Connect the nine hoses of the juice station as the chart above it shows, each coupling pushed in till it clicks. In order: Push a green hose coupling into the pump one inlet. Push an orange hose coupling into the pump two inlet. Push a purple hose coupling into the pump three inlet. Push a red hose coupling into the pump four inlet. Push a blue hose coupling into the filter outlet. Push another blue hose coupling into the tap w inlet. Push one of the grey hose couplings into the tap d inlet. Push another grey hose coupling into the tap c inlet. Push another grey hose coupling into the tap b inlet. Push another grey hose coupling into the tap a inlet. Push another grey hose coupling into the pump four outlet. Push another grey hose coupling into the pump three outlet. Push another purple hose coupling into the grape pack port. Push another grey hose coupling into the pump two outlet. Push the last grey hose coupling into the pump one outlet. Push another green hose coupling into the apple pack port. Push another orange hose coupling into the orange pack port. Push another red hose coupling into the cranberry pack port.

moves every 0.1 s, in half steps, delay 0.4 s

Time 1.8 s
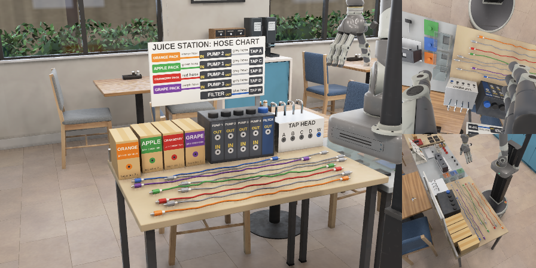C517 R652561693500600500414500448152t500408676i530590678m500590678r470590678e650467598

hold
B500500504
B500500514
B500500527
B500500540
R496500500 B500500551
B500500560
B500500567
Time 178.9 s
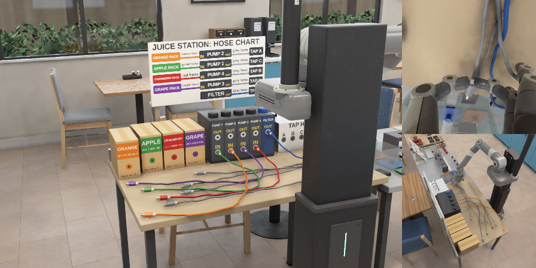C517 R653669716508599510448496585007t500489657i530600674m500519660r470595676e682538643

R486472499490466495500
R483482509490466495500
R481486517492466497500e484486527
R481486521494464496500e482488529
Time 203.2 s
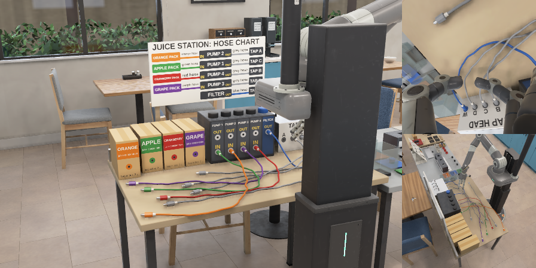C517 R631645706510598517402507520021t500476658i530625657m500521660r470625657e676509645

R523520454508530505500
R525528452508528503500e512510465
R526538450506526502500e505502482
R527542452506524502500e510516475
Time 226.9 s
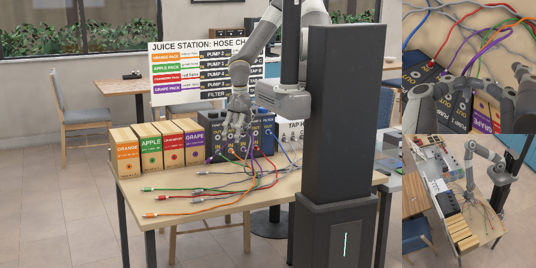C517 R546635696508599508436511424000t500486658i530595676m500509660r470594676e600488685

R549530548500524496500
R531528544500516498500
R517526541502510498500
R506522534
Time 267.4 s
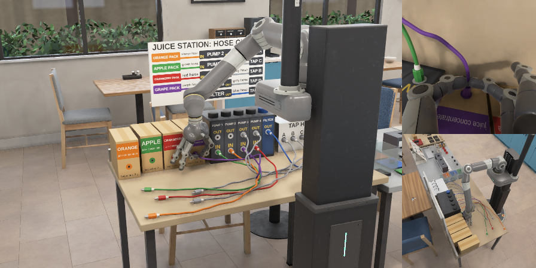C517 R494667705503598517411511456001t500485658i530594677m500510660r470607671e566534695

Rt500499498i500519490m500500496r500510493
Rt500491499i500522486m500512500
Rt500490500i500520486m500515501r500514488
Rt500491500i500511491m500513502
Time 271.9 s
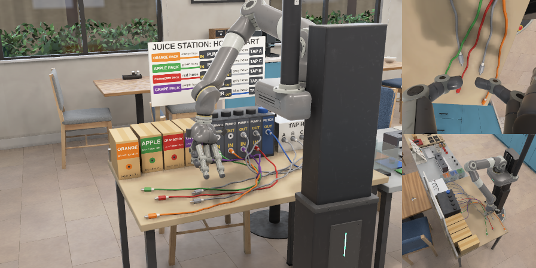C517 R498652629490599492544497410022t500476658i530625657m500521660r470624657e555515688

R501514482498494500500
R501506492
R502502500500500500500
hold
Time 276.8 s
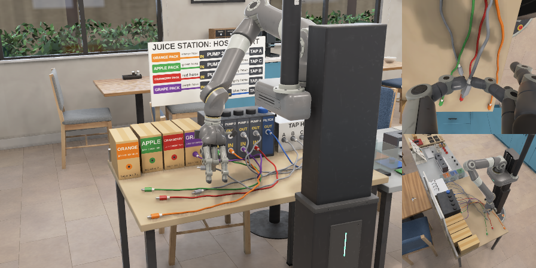C517 R507651635491600497528499404006t500483658i530593676m500513661r470593677e559516690

R523492550504534496500m500472480
R523494548504536496500
R523494548504536494500
R525494548504534494500
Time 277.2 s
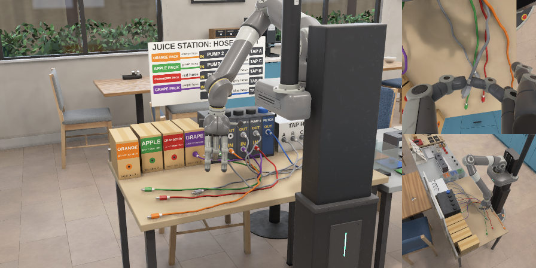C517 R513645648494600503497503400006t500484658i530595676m500513661r470593677e572508692

R525492548504534494500e534496504
R523492548504536494500e536498506
R523494550502536494500e528496502
R522496554502534494500
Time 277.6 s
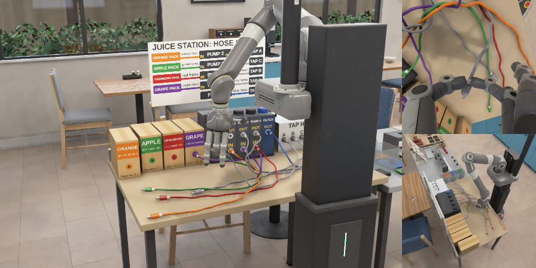C517 R518644658498600507473506404006t500484658i530595676m500513661r470593677e577507692

R526496558502534494500
R532498564502534494500
R537502573500534494500
R538504581500534496500e546510505
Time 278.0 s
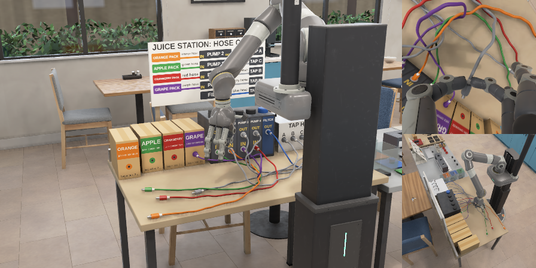C517 R524642670505600509446510417006t500484658i530595676m500513661r470593677e586506693

R538506587500532496500i500499500m500474482
R532510582500526496500t500513493i500497501m500478487r500498501
R523514574502522496500t500509495i500495502m500483490r500496502
R512516561502516496500i500498501m500484491r500498501
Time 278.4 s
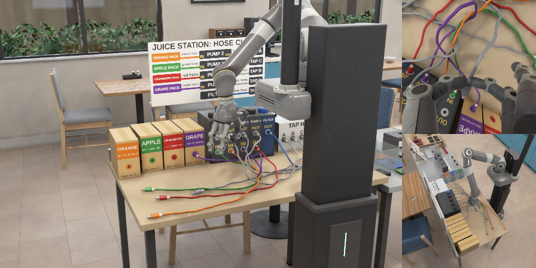C517 R531642684510599508428513431006t500484658i530595677m500513661r470593677e592505693

R505516550500510498500t500508496i500501500m500485492r500501500
R497514538r500502499e502522506
R494512526i500502499m500485491r500502499
R495510516r500502499
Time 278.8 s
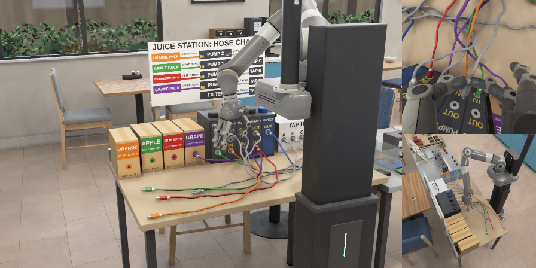C517 R537645701514599505417515447006t500483658i530591678m500513661r470591678e598508694

R495506510
hold
hold
hold
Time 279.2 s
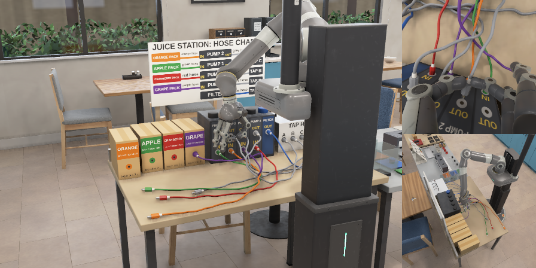C517 R536648709515599505415515449006t500483658i530593677m500513661r470593677e598513696

R500498506
R499498512500498500500
R497500516500496500500
R495502516
R495504512498498500500
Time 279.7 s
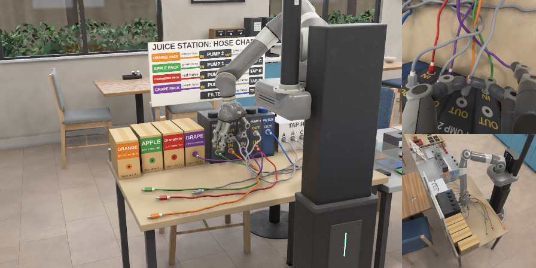C517 R536649709515599505415515449006t500483658i530593677m500513661r470594677e598513696

R497504508
R497502508
R497500508502500500500
R497500508504502502500t500509495i500501499m500483490
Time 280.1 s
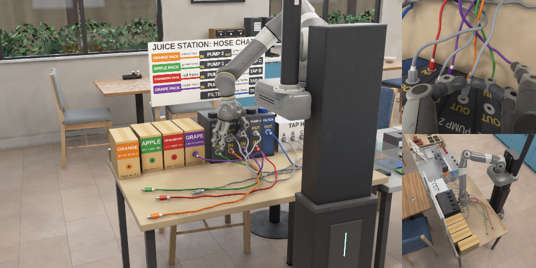C517 R536649712515599505416515447006t500483658i530593677m500513661r470594677e597514696

R497498508506502504500
R499496510506502504500t500511494m500481488
R499496510506502502500t500513493m500478486
Rt500514492m500476484
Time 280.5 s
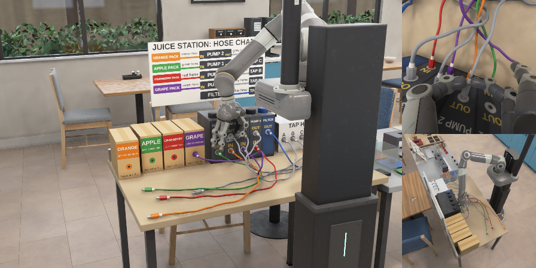C517 R535650714514599505416515447006t500483658i530593677m500513661r470594677e596515696

Rt500516490m500473481
Rt500517489m500471479
hold
hold
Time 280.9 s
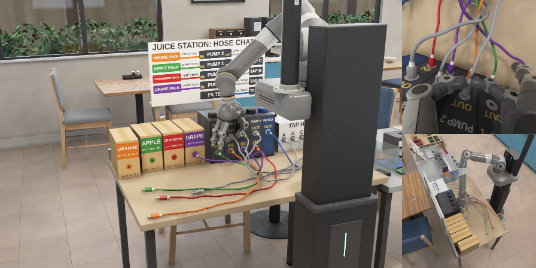C517 R535649715512599509415515449006t500484658i530594676m500513661r470594677e597514696

R499496508t500517489
R497494512
R495496516
R493496518
R493496520
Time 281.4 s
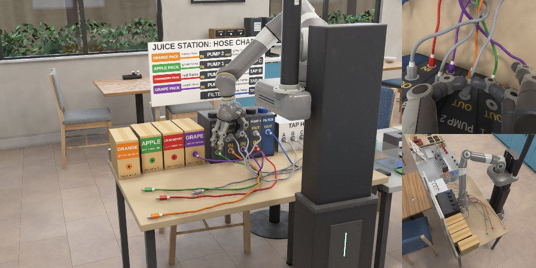C517 R535649715512599509415515449006t500484658i530594676m500513661r470594677e597514696

R493496520
R495496516
hold
hold
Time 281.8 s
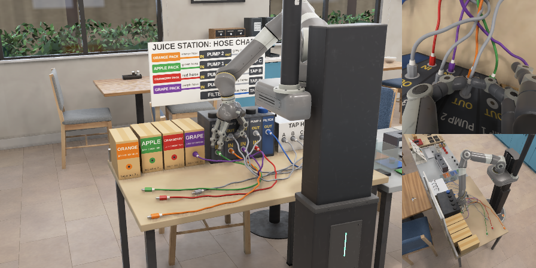C517 R534649716513599508415515449006t500484658i530594676m500513661r470594677e597514696

R497496508
R498496502m500471480r500501499e508500501
Rt500511493i500508497m500479486r500509496
R500498502t500499497i500516491m500496494r500519489
Rt500491500i500522487m500509498r500522486
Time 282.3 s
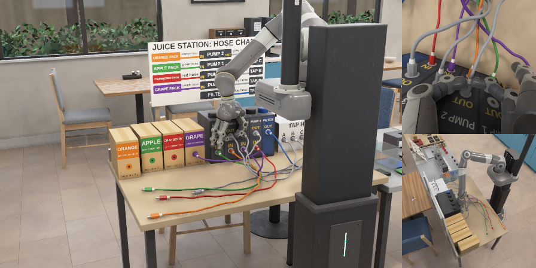C517 R534649717513599508415515449006t500484658i530594676m500513661r470594677e596514696

R498498502t500490501m500511499r500520486
Rt500490501i500513491m500511500
Rt500496501i500509493m500505501r500508494
R502500500t500499500m500501500
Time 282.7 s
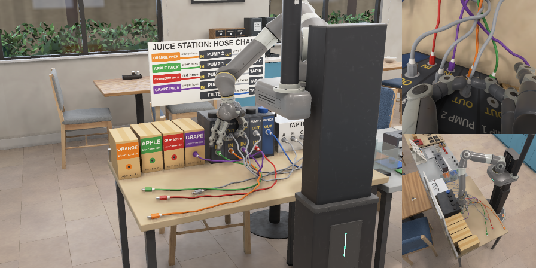C517 R534649716512599509415515449008t500483657i530605671m500514660r470607670e597514696

hold
Rm500499500
hold
hold
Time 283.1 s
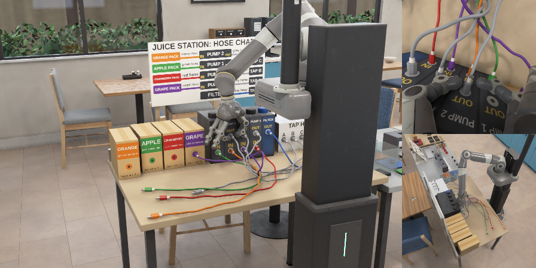C517 R534649717512599509415515449027t500474658i530622659m500525660r470623658e597514696

R500494498
R500488496
R501480492
R499472486
R500464476
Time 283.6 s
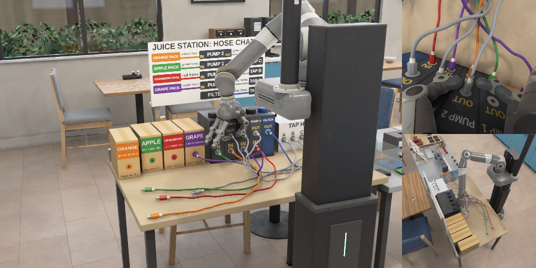C517 R534649717512599509415515449026t500474658i530624658m500524660r470625657e597514696

R500462466500496500500t500502500m500498500
R491466455500492502500t500502499i500499500m500496499r500499501
R476472448500488502500t500502500i500501499m500498500r500499500e497478492
R460478443500480502500t500503499i500500499m500495498r500498501e482488495
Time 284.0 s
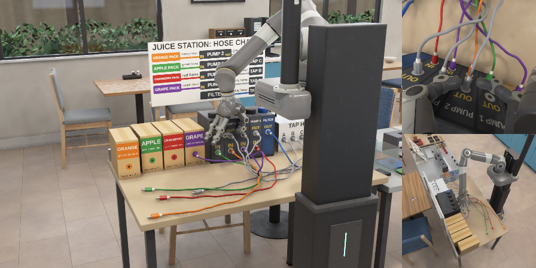C517 R534642713512599509415515449026t500474658i530624658m500524660r470625657e598509694

R446488440498474504500t500499500i500503497m500500501r500501499
R434494439498470506500t500500501i500505496m500501501r500503497
R428500441498468506500i500505496r500503497
R424502443498466506500r500505496e452518505
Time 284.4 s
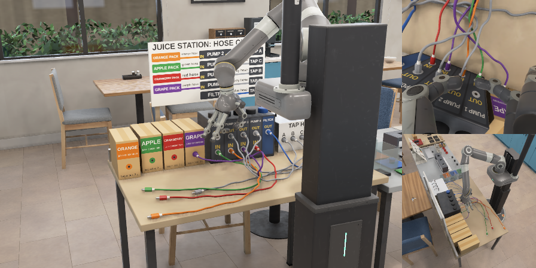C517 R530636704510599511419514443022t500476658i530621660m500521659r470622659e598504692

R426504447498466506500r500505496
R429504453498466506500t500500499
R429504455496466506500r500503497
R431504455496466506500e456520499
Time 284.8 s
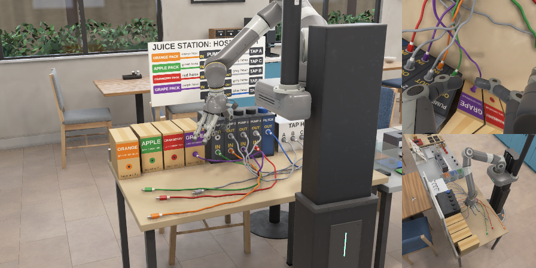C517 R513636689503599511437510423022t500476658i530624657m500521660r470619662e587504693

R433506455496466506500e458524499
R435504455496466506500e456522497
R435504455496466506500e456520495
R435508451496466506500e452524493
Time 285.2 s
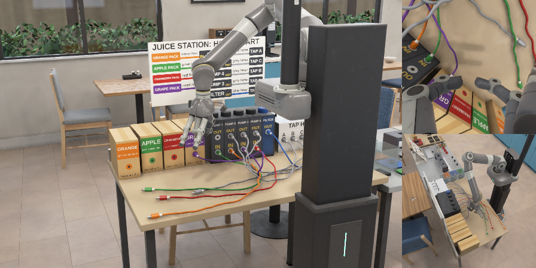C517 R497637679497600508459506409021t500476658i530623658m500521660r470624657e576508692

R435510451496468504500e452528493
R437514456496470504500
R439520456496472504500
R443528456496476504500
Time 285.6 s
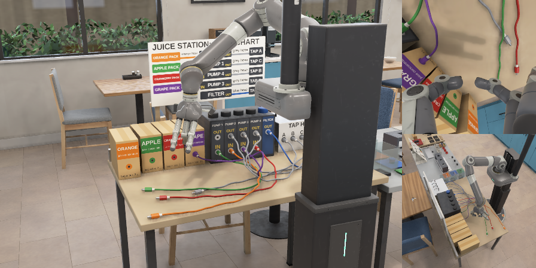C517 R484638670492600504481502402022t500476658i530623658m500521660r470625657e568511692

R443536458496480502500
R443544458498482502500e447554482
R445550460498484502500e451554481
R448550462498488502500e450548474
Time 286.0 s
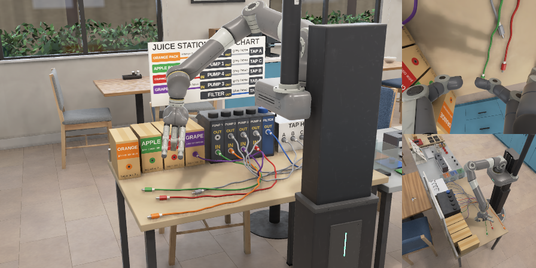C517 R468643658490599498506499400022t500476657i530623658m500521660r470625657e553520688

R452546465498488502500e456548475
R460538469498490504500
R469530478500492504500
R479522485500494502500
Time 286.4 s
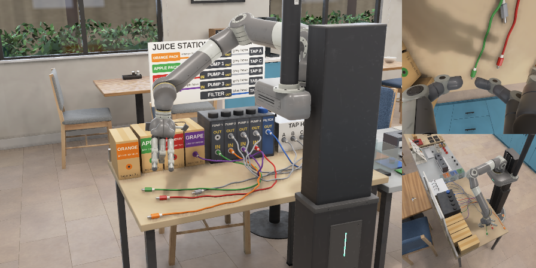C517 R456653649490599495518496402022t500476657i530623658m500521660r470625657e541531683

R487512489
R494504498
hold
hold
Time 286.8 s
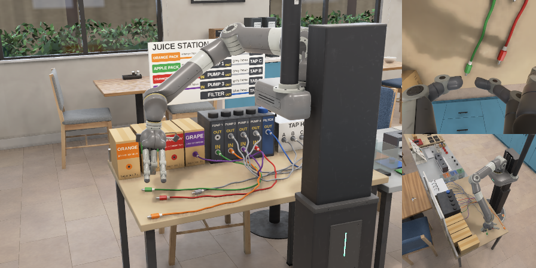C517 R449660644490599493525496403022t500476657i530623658m500521660r470625657e535538679

hold
R504512498
R508528501500502500500
R512548503
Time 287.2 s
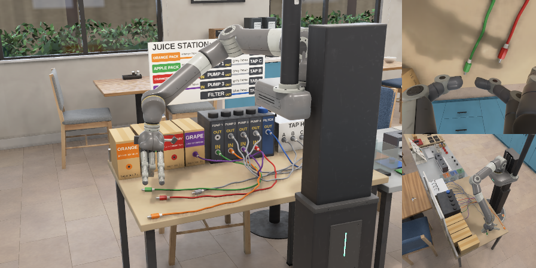C517 R448661644489599493525496403022t500476657i530623658m500521660r470625657e533539678

R512560503500502500500
R510556501e498542496
R506546500500502500500e504538498
R502530502e498526496
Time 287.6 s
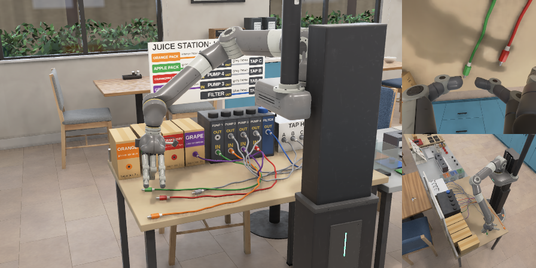C517 R450667644489599493524496403022t500476657i530623658m500521660r470625657e533543678

R500518500
R500508500
hold
Rt500500501
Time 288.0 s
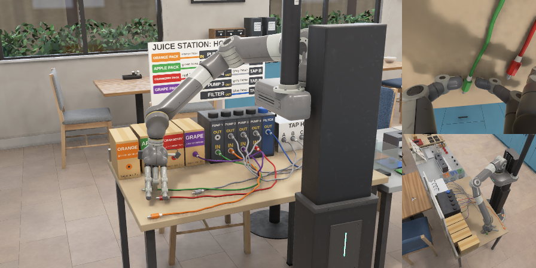C517 R451677644490599493523495403022t500476657i530623658m500521660r470625657e533549677

Rt500505500m500495500
hold
Rm500495500
Rt500503500m500495500
Rt500503500m500495500
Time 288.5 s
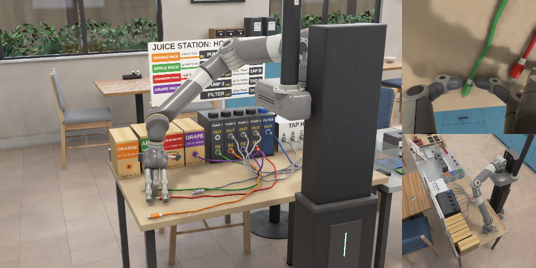C517 R451679644490599493523495403021t500476658i530623658m500521660r470625657e532551676

Rt500500499i500501499m500496498r500499501
Rt500505497i500498502m500490494r500494505
Rt500509494i500494505m500483489r500493506
Rt500511494i500491507m500483490r500492506
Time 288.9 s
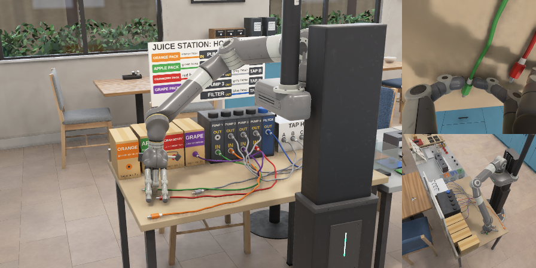C517 R451679644490599493523495403012t500481658i530623658m500516660r470625657e532551676

Rt500507497i500490508m500488494r500492506
Rt500508497i500493505m500487494r500492506
Rt500510496i500494504m500484492r500492505
Rt500512494i500494504m500481489r500492505
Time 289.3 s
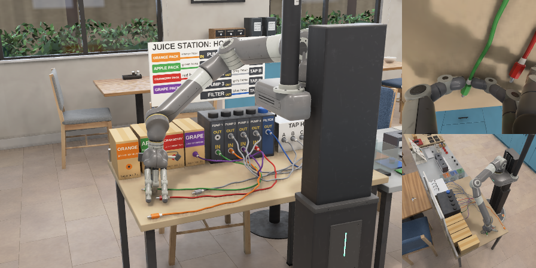C517 R451679644489599493523495403007t500482656i530618663m500513659r470619662e532551676

R500496502t500514492i500493505m500477485r500492505
R500488502t500516491i500492505m500475483r500492505
R500474500t500517490m500474482r500492504
R502456496t500514493i500495503m500478486r500493504
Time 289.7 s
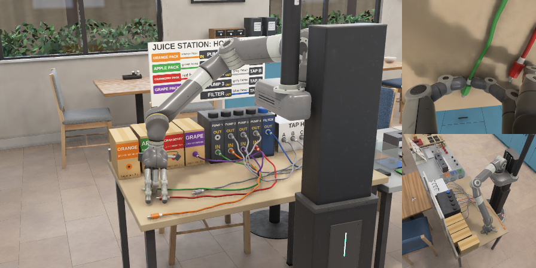C517 R451678644490599492523495403007t500482657i530614666m500513660r470609669e532551676

R507438488500496500500t500510495i500492504m500482490r500492504
R508424478498494498500t500508496m500485492e507446509
R511422463498492496500r500497501
R514428447498488494500t500510495i500496502m500482490e496452496
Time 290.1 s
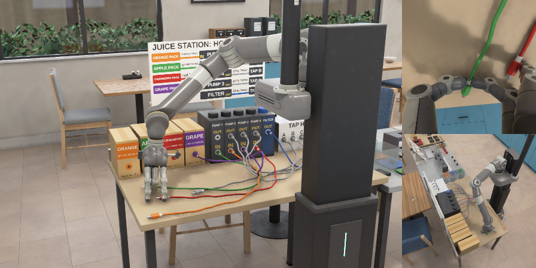C517 R451674644489599493523495403006t500483657i530606671m500513660r470599674e533546678

R521444431497484492500t500512494i500496502m500480488e489466489
R526462418497484492500t500514492i500497501m500477485r500501499e481476483
R528482412497482492500t500515491m500475483e470488474
R526500410497482490500t500515492i500498500m500476484e468502472
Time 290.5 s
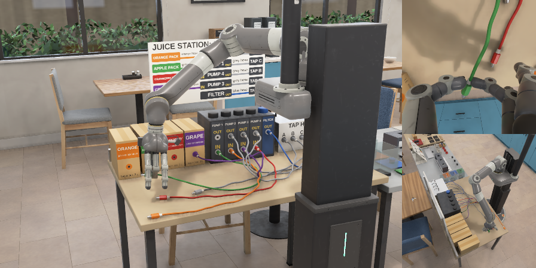C517 R452660639491599492527495404007t500483657i530599675m500513660r470593677e534537679

R524518413499482492500t500513493i500498501m500478486e460518465
R522534419499482492500t500510495i500496502m500483490r500497501
R512544437499486492500t500508496i500498501m500486492r500498501
R503554458498490494500r500499500
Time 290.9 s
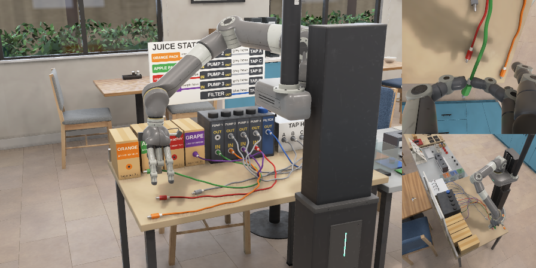C517 R459651620498599489540491409006t500483657i530595676m500513660r470594677e528531674

R495556480498492498500i500501499m500486492r500501500
R492554499498494498500i500502499m500484491r500502499
R489550513t500510494m500482489e493542489
R489544515t500510495m500482490e502538498
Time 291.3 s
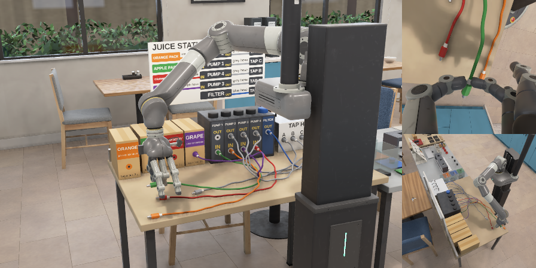C517 R462659604506599489550487414006t500483657i530592678m500513660r470592677e520538665

R491534513t500508496m500485492
R493524514m500484491
R495518510m500486492
R496510506
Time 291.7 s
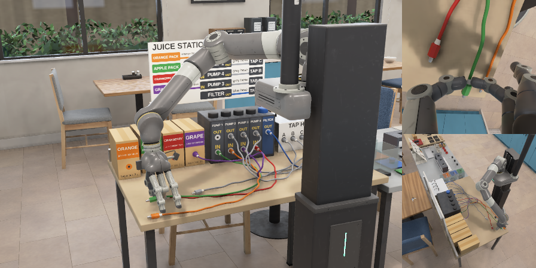C517 R460671604508599488552485416006t500483657i530593677m500513660r470594676e518547663

R496504502i500501500
hold
R500500500
hold
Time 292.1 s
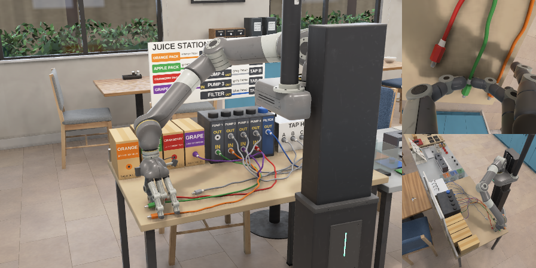C517 R459676606508599488552485416006t500483657i530593677m500513661r470594676e518550662

hold
Rt500506497i500503498m500488493r500504499
Rt500500498i500514492m500496496r500515493
Rt500494500i500522487m500507499r500520488
Rt500492500i500521487m500510499r500523485
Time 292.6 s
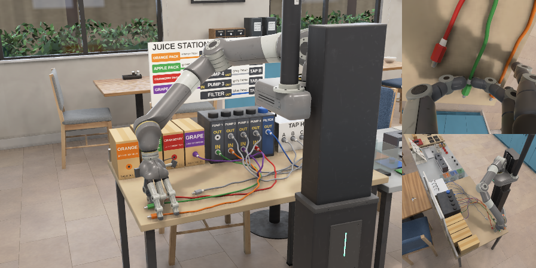C517 R458677606508599488552486416006t500483657i530595677m500513661r470594676e518550662

Rt500492501i500515489m500511500
Rt500495501i500510492m500506501r500510492
Rm500502500
Rr500503497
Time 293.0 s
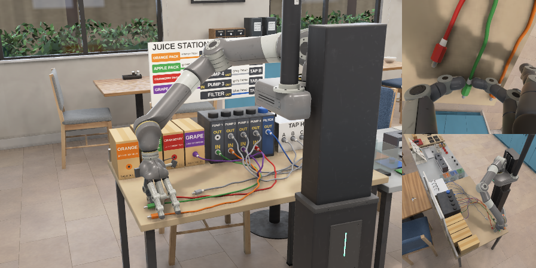C517 R458677606507599488552486416016t500479657i530615665m500518659r470615665e518550662

Rm500499500
Rt500501500
Rt500501500r500504497
hold
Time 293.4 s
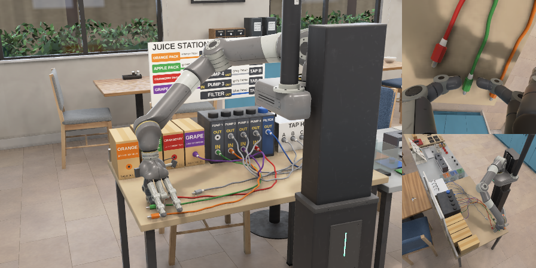C517 R458677606508599488552486416027t500474658i530625657m500524660r470623659e518550662

Rr500502498
R502496500
R502488500
R502472502
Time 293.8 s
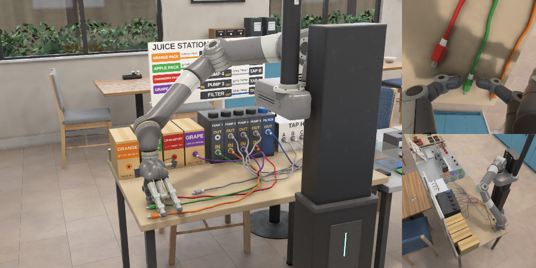C517 R458677606508599488552486416025t500474658i530625657m500523660r470624657e518550662

R508458505500498500500
R515444511500496502500t500501499m500498499e514456523
R523430518500494504500t500504498i500497502m500494498r500496503e528446536
R536426529500492504500t500501499i500499500m500498499r500499500e539440543
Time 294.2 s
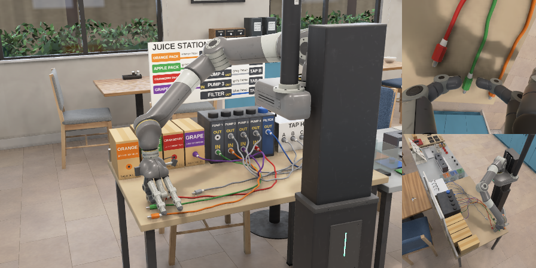C517 R459675606507599488552486416025t500474658i530625657m500523660r470625657e518549662

R547434539500490504500t500504499i500498502m500495498r500496503e547438545
R559450548500488506500t500500501i500502498m500502502r500503498e563446552
R566464555499484508500m500502502e570452553
R576482559500482506500e575464551
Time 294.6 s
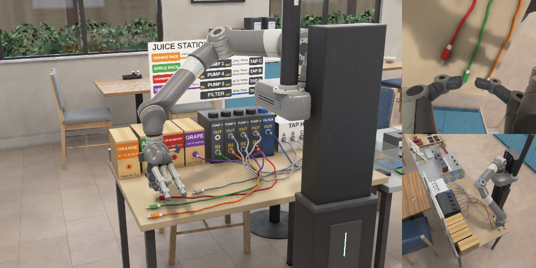C517 R462661609505599488556487418020t500476657i530623659m500520659r470622659e522540667

R576500559500482506500e575476547
R572520555499484508500i500503497e573490543
R567530551500486506500i500503497e562500534
R557532544500490504500i500503497
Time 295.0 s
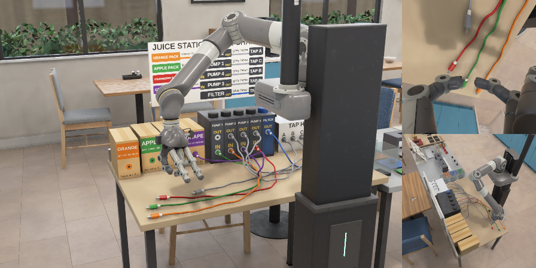C517 R476651620501599489565491424020t500477658i530620661m500521660r470625657e535527679

R544532535500494504500i500506494
R528526526500496502500
R517520515
R507512509500498500500
